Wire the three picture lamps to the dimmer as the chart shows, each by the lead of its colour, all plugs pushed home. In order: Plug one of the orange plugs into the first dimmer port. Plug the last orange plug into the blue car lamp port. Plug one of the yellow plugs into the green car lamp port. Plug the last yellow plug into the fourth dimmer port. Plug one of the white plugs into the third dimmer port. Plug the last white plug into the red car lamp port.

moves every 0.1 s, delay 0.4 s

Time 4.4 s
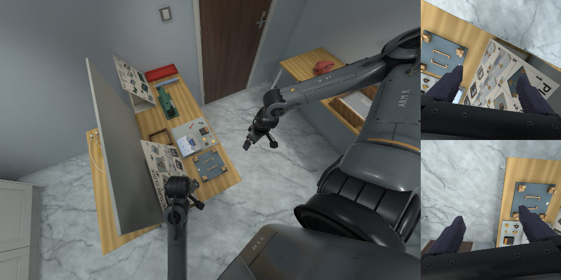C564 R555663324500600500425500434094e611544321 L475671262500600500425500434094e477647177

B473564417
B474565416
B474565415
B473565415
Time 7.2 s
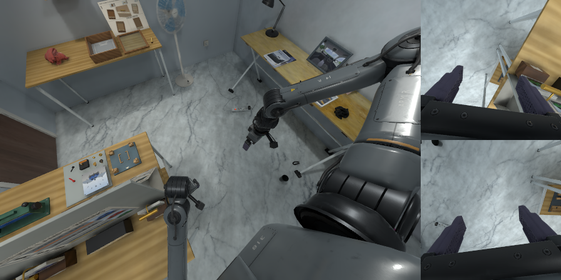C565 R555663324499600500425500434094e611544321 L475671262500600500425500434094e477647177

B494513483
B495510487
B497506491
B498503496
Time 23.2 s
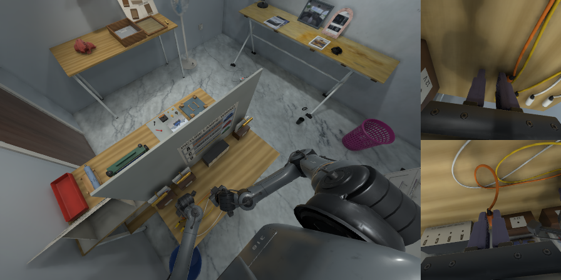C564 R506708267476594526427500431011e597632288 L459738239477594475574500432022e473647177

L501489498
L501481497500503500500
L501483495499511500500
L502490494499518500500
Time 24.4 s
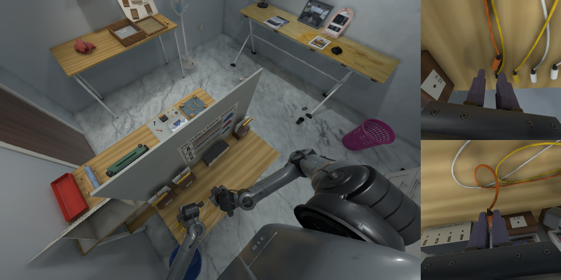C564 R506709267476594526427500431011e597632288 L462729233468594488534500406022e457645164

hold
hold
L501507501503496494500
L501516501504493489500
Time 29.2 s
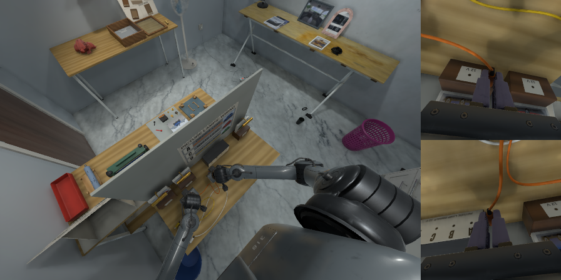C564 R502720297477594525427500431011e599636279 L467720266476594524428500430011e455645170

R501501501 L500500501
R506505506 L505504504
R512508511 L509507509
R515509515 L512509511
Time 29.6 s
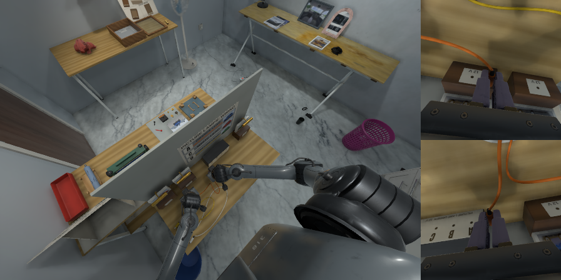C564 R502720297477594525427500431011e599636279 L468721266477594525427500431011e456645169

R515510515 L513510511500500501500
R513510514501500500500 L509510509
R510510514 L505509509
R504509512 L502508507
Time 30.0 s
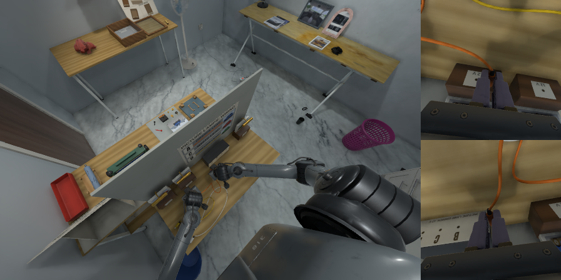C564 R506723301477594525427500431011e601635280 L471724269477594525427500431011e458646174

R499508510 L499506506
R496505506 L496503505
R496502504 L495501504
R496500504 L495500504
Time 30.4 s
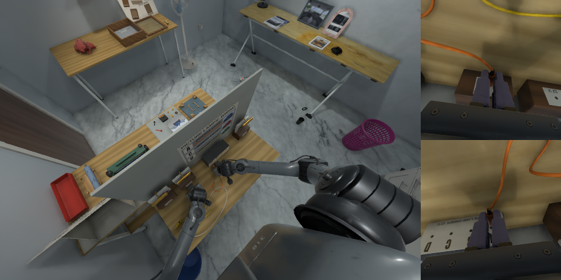C564 R510727308477594526427501431011e602634281 L474728273476594525427500431011e461646179

R496500504 L496500505
R495500505 L495499506
R494499506 L495498506
R494499507 L494498508
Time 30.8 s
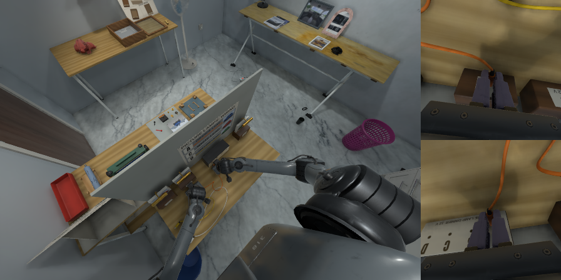C565 R509729310477594526427501431011e600635281 L472729275476594525427500431011e462646181

R492498509 L493497510e496498506
R491498510 L492497511
R490497512 L491497512
L492497511
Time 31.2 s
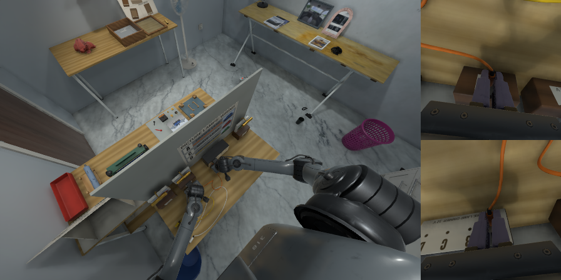C565 R507729311477594525427501431011e598635282 L471729277477594524427499431011e462645183

hold
hold
R498498505 L499498504
R502499501 L504500499
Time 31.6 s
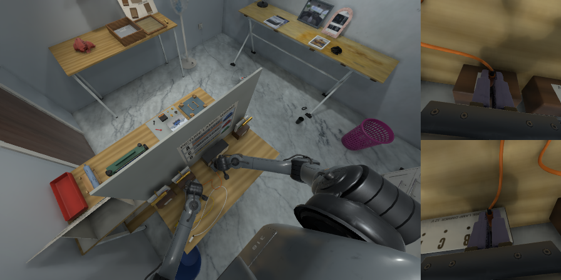C565 R506729312478595524428501431011e596636282 L470729278477595523427499431011e461645184

R503499500 L505500497
hold
hold
R501500501500500500514 L503500499499501499514
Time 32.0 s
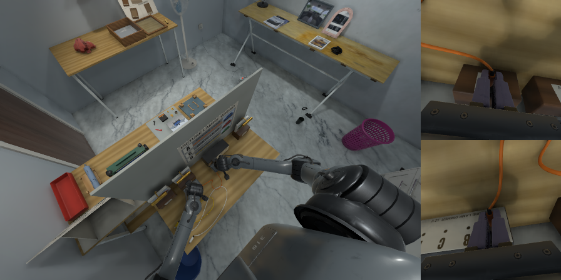C565 R507729312477594525428500431011e597635282 L470729278476594524428499431011e462645183

R500499502500500500511 L502499500499501499511
L502499500500500500500
hold
R501499501
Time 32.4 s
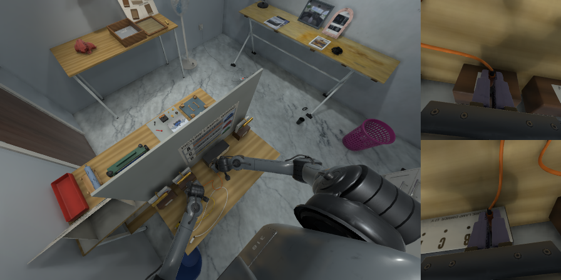C565 R507729312476594525428500431011e598635282 L470729278476594525427500431011e462645183

R501498498 L501499498
R503489494 L502489494
R503478491e512494502 L504478489
R498477485500495500500 L502475479499497500500
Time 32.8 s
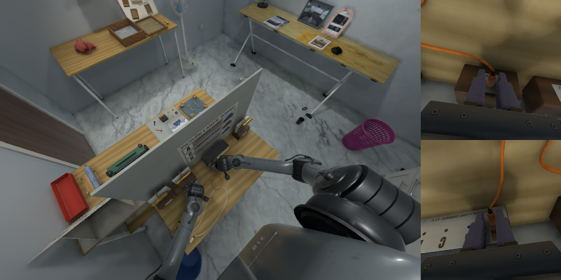C564 R507729313476594525428500431022e598635282 L471728278476594525427500431022e461645183

R490482477500488500500 L498478469499493500500
R481490464500481500500 L494482454500489500500
R473496456500476500500 L492487442500488500500
R470497452500474500500 L485491437500487500500
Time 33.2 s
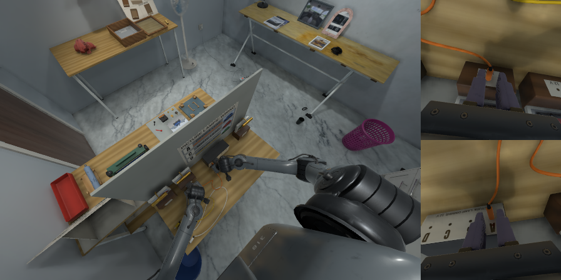C564 R507721308475594525430500429022e602633282 L472720272476594524428500430022e458645177

R471495453500474500500 L478494439500486500500
R472495453500474500500 L474497443499486500500
R473496451500474500500e475508501 L470501445499486501500
R472497450499474500500e471508500 L464504448500487501500e489481455
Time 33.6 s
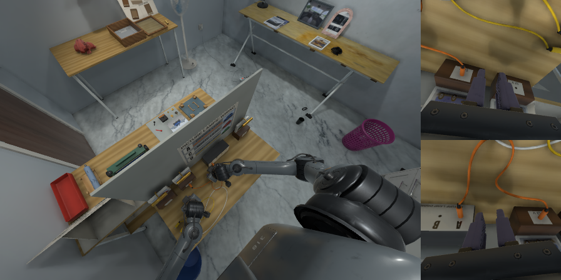C565 R497718290469594515458501409022e598635283 L468714249472594520442500419022e446642161

R471497452499474500500 L460505451500487500500e502481447
R472497451500474500500 L460503451499487500500
R474499452500474500500 L461501451500488500500
R473503454500474500500 L460502452500488500500
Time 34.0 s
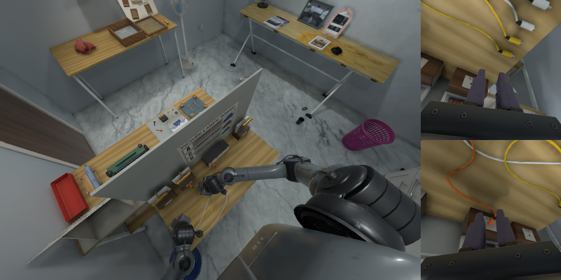C564 R485716268465594502497501400022e587638283 L455714225469594514460500408022e438634142

R472506454500474500500 L459504453500487501500e520478461
R470510457500474500500 L460504456500488501500e517480469
R469514461499474499500 L464503460500489500500e517484476
R471517467499476499500 L473502468500492500500
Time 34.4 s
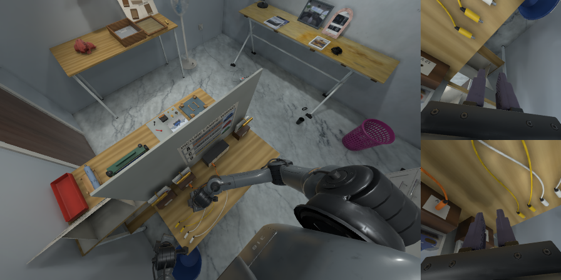C565 R472716247467594488537501407022e571642280 L438715203467594507479500402022e446625119

R475517473500480500500 L483501478500495500500
R482514482500485500500 L493501489500497500500
R488509488500490500500
R494504495500495500500 L500500501
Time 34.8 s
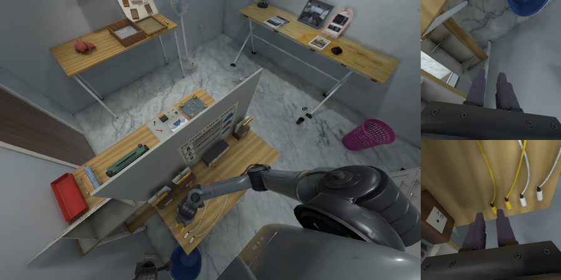C565 R459722229475594476570500429022e548642274 L423716185466594502494500400022e453618108

R498501499
hold
hold
R500511501
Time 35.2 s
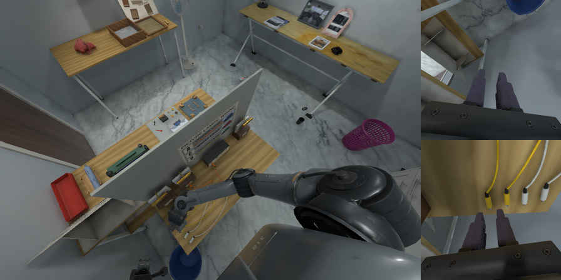C565 R453727223480594472581500441022e536639269 L421717182466594501497500400022e454617106

R500521502
R500521502
R500517501
R500515500
R499513500
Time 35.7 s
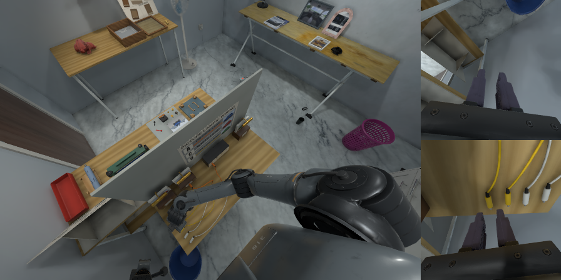C564 R453730223480594472581500441022e535639268 L421717182466594501497500400022e454617106

R499507500
hold
hold
hold
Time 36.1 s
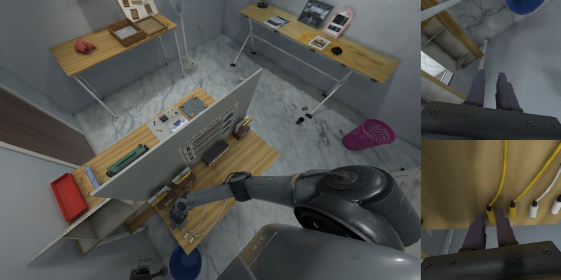C564 R453738224480594472581500441022e532638265 L421717182466594501497500400022e454617106

R500500500500500500478
hold
hold
hold
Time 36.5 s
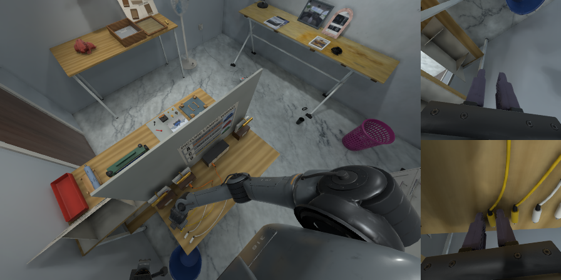C564 R453739224480594472581500441022e532638265 L421717182466594501497500400022e454617106

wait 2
R500497500
R500485501
R501473503 L501500501
R505465508500504500500 L506500505500497500500
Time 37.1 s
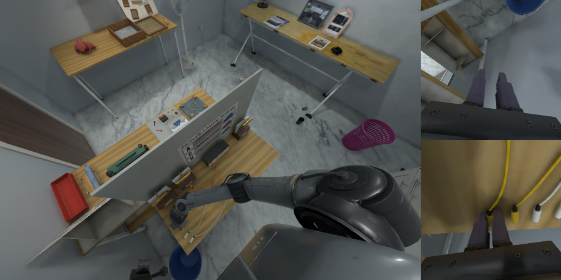C564 R453739224480594472581500441011e532638265 L421717182466594501497500400022e454617106

R511463513500509500500 L511499510500493500500
R516471517500517500500 L516498514500490500500
R517480518500524500500 L518498515500488500500
R518486520500526500500 L521498517500487500500
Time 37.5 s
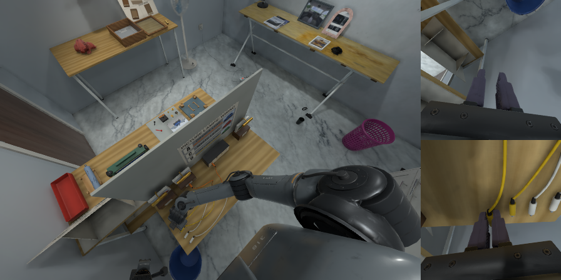C565 R453730225479594472580500441011e538639270 L421717182466594500498500400022e455617107

R520489522500527500500 L524498521500485500500
R521490525500527500500e537502506 L524497522500484501500
R521490525500527500500 L524496521499485500500
R521489524500527500500 L523498520499485500500
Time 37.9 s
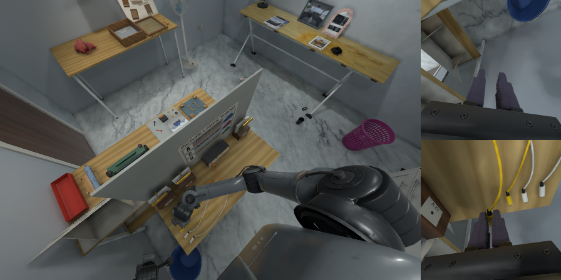C565 R460718232472594480560501420011e555643274 L428716188467594495514500401022e454623113

R523490522500526500500 L525501521500484500500
R523491524500526500500 L524504521500484500500
R522491526500527500500 L524507521500484500500
R523490526501527500500 L523510520500485500500
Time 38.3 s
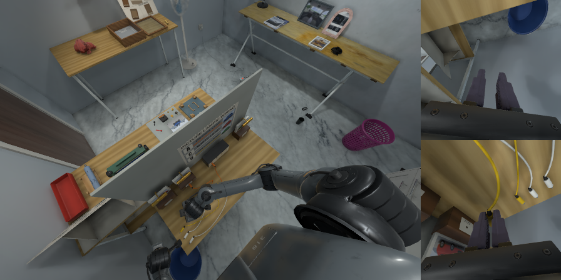C564 R469713243466594492522500403011e571643276 L439714198468594487537500407022e445630127

R524490525501526500500 L522513519500485499500
R524490523500526500500 L521515518500486499500
R524490521500526500500 L519514515500487500500
R522490521500524500500 L514511512500489500500
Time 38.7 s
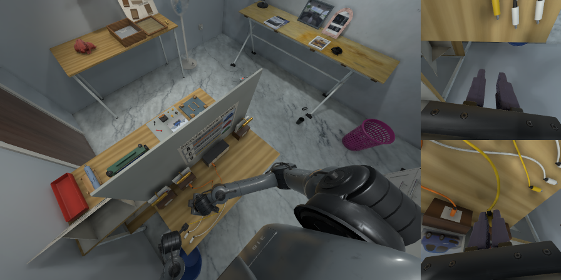C564 R479709254466594506481500402011e583641278 L450717207472594480559500419022e445637141

R519492520501521500500 L510509509500491500500
R514494514501516500500 L508508506500493500500
R509496510500510500500 L505506504500496500500
R504498504500505500500 L502503502500498500500
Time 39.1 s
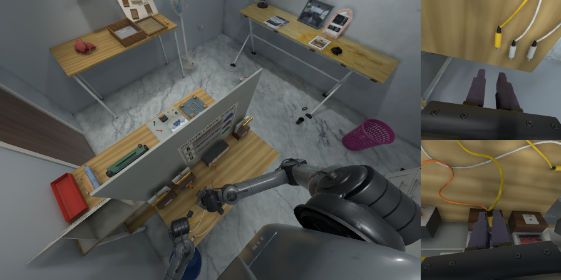C564 R490704264471594519444500417011e591637282 L458723215477594474575500433022e454643151

hold
hold
hold
L504510504
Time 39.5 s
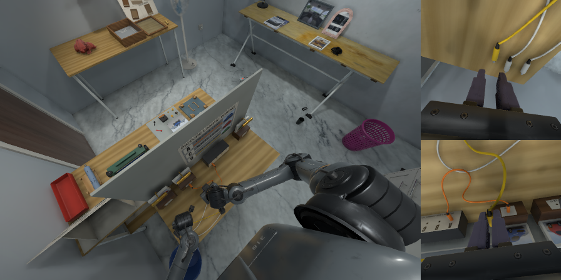C564 R496702270476594525428500431011e593635285 L461726218480594472580499440022e457644154

L506520508501499500500
R501500501 L507521508
L505518504
L503516501
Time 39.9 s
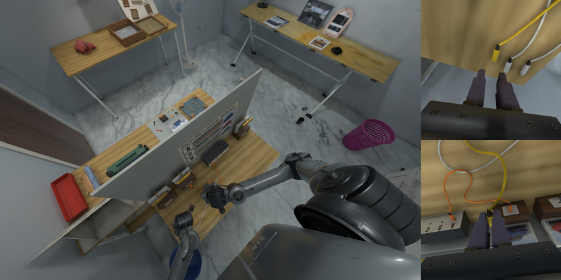C565 R496702270476594526427500431011e593635286 L461727218480594472580500441022e459645155

L502514499
L500508499
L500502500
hold
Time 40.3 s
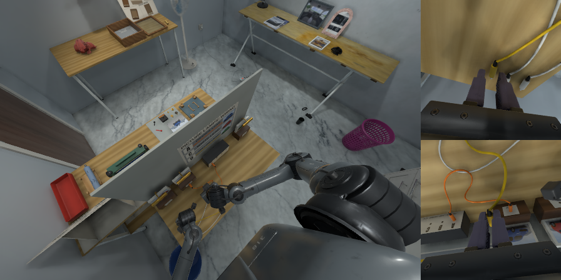C564 R496702270476594526427500431011e593635286 L464736220480594472581500441022e467647159

hold
L500500500500500500478
hold
hold
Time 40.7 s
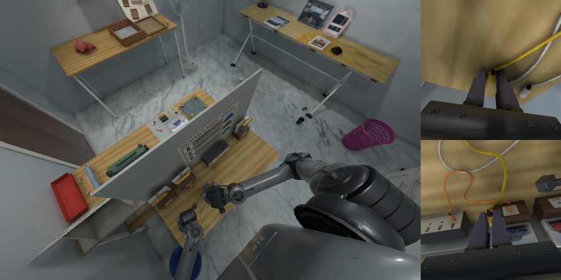C564 R496702270476594526427500431011e593635286 L464739220480594473581500441022e469647159

hold
hold
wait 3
R502501502 L500492500
R504502507 L501479501
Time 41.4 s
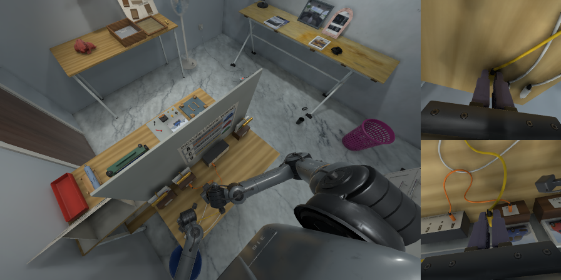C564 R496702270476594526427500431011e593635286 L464739220480594473581500441011e469647159

R506504510 L502466505500501500500
R508504512 L504455510500502500500
R509504515 L506456514499509500500e463493509
R510504518 L508465517499519500500
R512505519 L509472520499525500500
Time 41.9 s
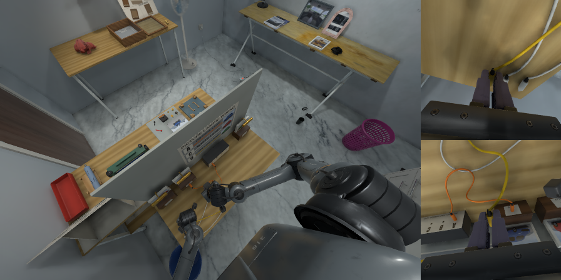C565 R497703273476594525427500431011e596635285 L465730221480594473581500441011e462646158

R514506520e515496492 L511475523499527500500
R514508521e513496493 L512478526500527500500
R513508521e511497493 L514482528500527499500
R512507520e509497494 L514485528500527499500
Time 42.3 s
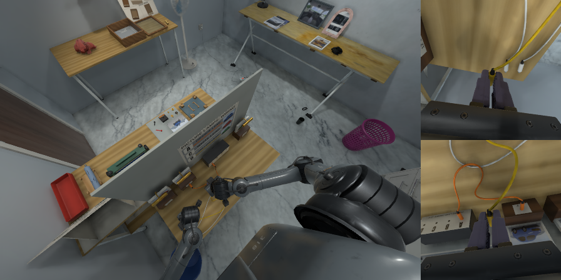C565 R502705280476594525427500431011e602634280 L468713229474594479563500422011e447643163

R512506521e507497495 L512488530500527500500
R512506521e507497496 L511493531500527500500
R513506521e506497499 L511499531500527500500
R513507520e506496501 L511503531500527500500
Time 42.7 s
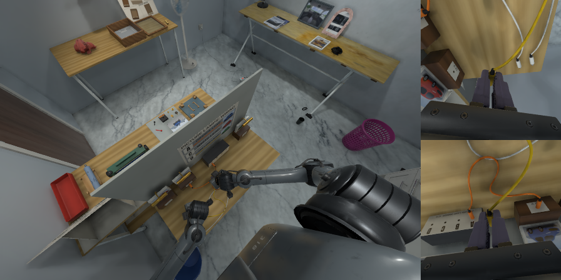C565 R507708290476594526427500431011e608632277 L474705241467594491525500403011e444641172

R512506519e505496502 L512507531500527500500
R511505516e504496502 L512512532500527499500
R509505514 L511515533501527499500
R507503512 L510516532501526499500
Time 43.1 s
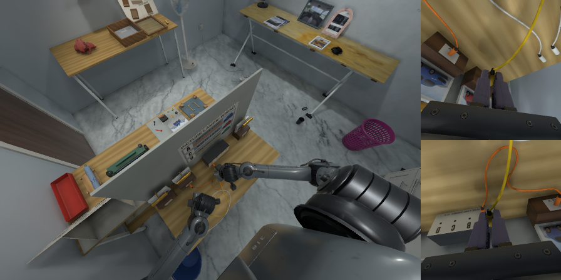C565 R513711299476594526427500431011e611631277 L478703255466594505483499401011e446642179

R506502510 L509515530500524500500
R506502509 L509511524500520500500
R505502507 L506507516501514499500
R502501504 L502504508501508499500
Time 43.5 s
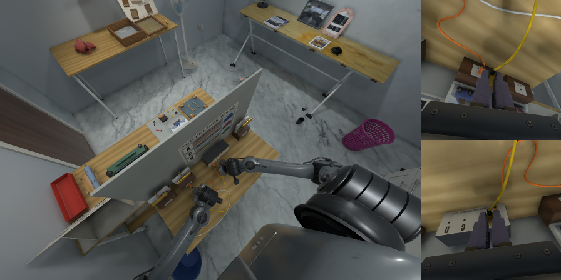C565 R517713305476594525427500431011e613629277 L483710269472594518445499417011e452643184

L501502503
hold
hold
hold
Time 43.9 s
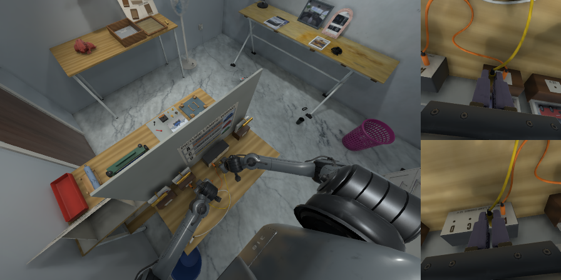C564 R519714309476594526427500431011e613628278 L486714277477594525427500431011e454643187

B500497500
B501488500
B501475500
B501462500
B502452500
